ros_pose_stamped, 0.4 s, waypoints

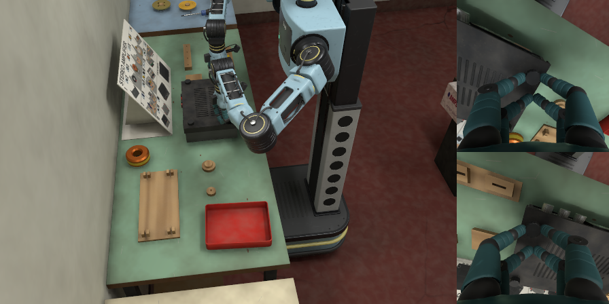R 343 -128 919, 0 0 -100, -30 95 0, 19, tips 19 -17 130, 19 18 131, -19 7 127, -19 -7 127. L 342 113 919, 0 0 -100, -42 91 0, 19, tips 18 17 131, 19 -18 131, -19 -7 127, -19 7 128. Base. Camera 414 1321 2030, -4 -68 -73, -99 10 -4
right_pose: {position: {x: 0.3431, y: -0.1282, z: 0.9193}, orientation: {x: -0.154, y: 0.988, z: 0.000, w: 0.002}}
right_gripper: {position: 0.0186}
right_thumb: {thumb_x: 0.0190, thumb_y: -0.0168, thumb_z: 0.1302}
right_index: {index_x: 0.0186, index_y: 0.0179, index_z: 0.1308}
right_middle: {middle_x: -0.0186, middle_y: 0.0068, middle_z: 0.1273}
right_ring: {ring_x: -0.0186, ring_y: -0.0069, ring_z: 0.1272}
left_pose: {position: {x: 0.3418, y: 0.1127, z: 0.9193}, orientation: {x: 0.215, y: -0.977, z: 0.001, w: 0.001}}
left_gripper: {position: 0.0186}
left_thumb: {thumb_x: 0.0181, thumb_y: 0.0171, thumb_z: 0.1305}
left_index: {index_x: 0.0186, index_y: -0.0177, index_z: 0.1307}
left_middle: {middle_x: -0.0186, middle_y: -0.0068, middle_z: 0.1272}
left_ring: {ring_x: -0.0186, ring_y: 0.0072, ring_z: 0.1276}
base: {forward: 0.0000, left: 0.0000, turn_left: 0.000}

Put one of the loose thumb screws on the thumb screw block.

right_pose: {position: {x: 0.3284, y: -0.1146, z: 0.9193}, orientation: {x: -0.645, y: 0.764, z: 0.001, w: 0.000}}
right_gripper: {position: 0.0040}
right_thumb: {thumb_x: 0.0190, thumb_y: -0.0086, thumb_z: 0.1280}
right_index: {index_x: 0.0186, index_y: 0.0063, index_z: 0.1262}
right_middle: {middle_x: -0.0186, middle_y: 0.0042, middle_z: 0.1267}
right_ring: {ring_x: -0.0186, ring_y: -0.0054, ring_z: 0.1260}
left_pose: {position: {x: 0.3267, y: 0.1223, z: 0.9193}, orientation: {x: 0.688, y: -0.726, z: 0.001, w: 0.001}}
left_gripper: {position: 0.0040}
left_thumb: {thumb_x: 0.0184, thumb_y: 0.0105, thumb_z: 0.1281}
left_index: {index_x: 0.0186, index_y: -0.0047, index_z: 0.1258}
left_middle: {middle_x: -0.0186, middle_y: -0.0059, middle_z: 0.1270}
left_ring: {ring_x: -0.0186, ring_y: 0.0062, ring_z: 0.1273}
base: {forward: -0.0001, left: -0.0001, turn_left: 0.000}
